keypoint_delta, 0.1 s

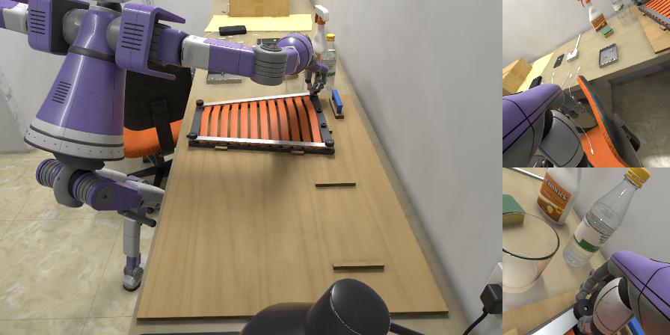R 215 655 1331, 0 100 1, 75 0 66, 17, tips 9 31 123, 25 61 125, 5 64 125, -9 43 56. L -645 495 1515, -1 100 0, -90 0 -44, 96, tips 15 12 123, 21 -106 124, 4 -106 125, -13 -107 122. Base. Camera 1479, -2 61 79, 100 3 0

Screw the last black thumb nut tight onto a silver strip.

R500499500496501497503501503t501499500i500502500m500501500r500499500 L500500500 B500500500
